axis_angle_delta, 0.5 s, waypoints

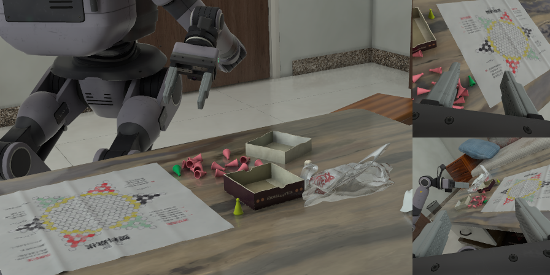R 381 -57 221, 14 99 -7, 93 -16 -34, 94. L 330 427 151, 78 0 -62, 14 -98 17, 60. Camera 1581 942 522, -89 -33 -32, -33 94 -6

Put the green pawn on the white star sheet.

right position: 0.0 0.0 0.0
left position: 3.3 -0.2 -7.0; rotation: 0.06 0.91 0.41 30.5
